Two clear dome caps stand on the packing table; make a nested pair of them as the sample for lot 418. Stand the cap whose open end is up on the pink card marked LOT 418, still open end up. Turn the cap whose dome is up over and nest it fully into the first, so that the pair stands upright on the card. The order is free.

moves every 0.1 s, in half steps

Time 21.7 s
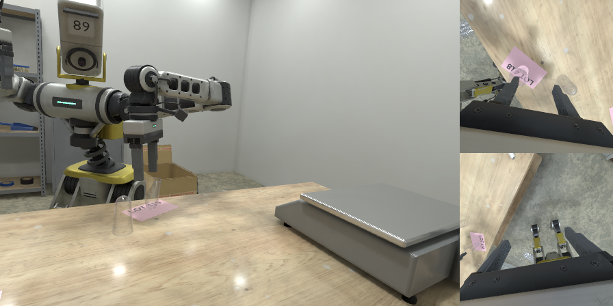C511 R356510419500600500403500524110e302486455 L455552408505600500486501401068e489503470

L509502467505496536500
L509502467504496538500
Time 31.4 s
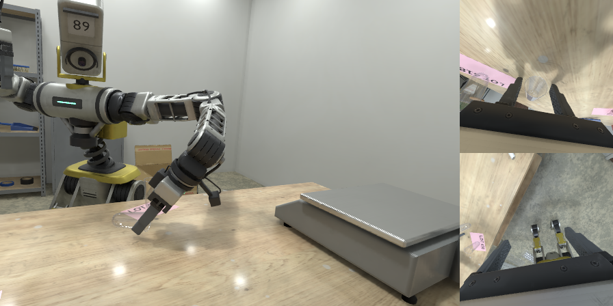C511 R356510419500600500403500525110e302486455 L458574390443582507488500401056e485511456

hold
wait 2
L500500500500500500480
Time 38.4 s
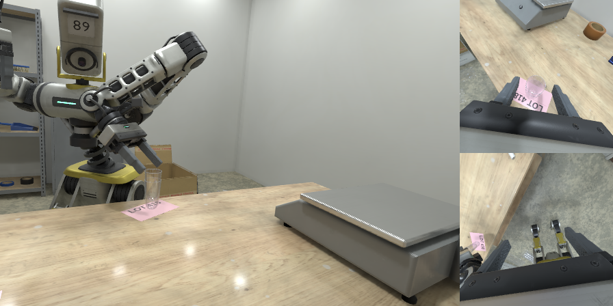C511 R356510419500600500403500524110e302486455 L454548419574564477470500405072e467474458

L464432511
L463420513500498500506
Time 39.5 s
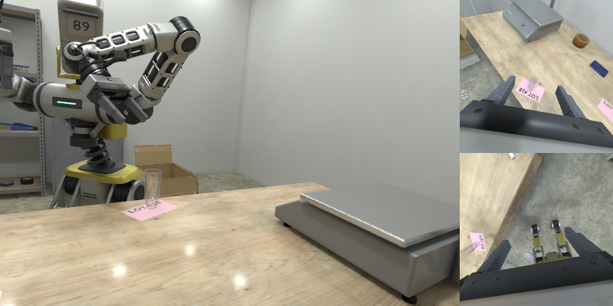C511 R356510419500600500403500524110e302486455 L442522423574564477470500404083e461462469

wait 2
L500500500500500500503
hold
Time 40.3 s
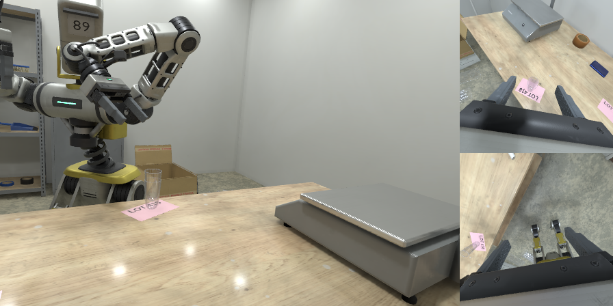C511 R356510419500600500403500525110e302486455 L442522423574564477470500404080e461462469

hold
hold
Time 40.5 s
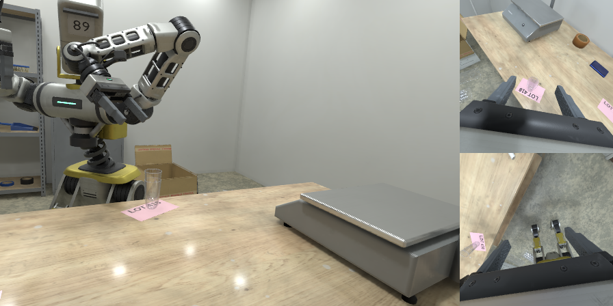C511 R356510419500600500403500525110e302486455 L442522423574564477470500404080e461462469

hold
hold
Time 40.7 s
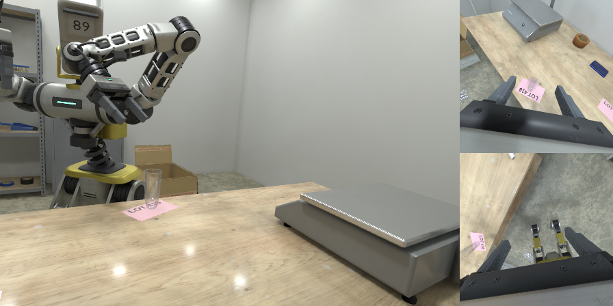C511 R356510419500600500403500525110e302486455 L442522423574564477470500404080e461462469

done
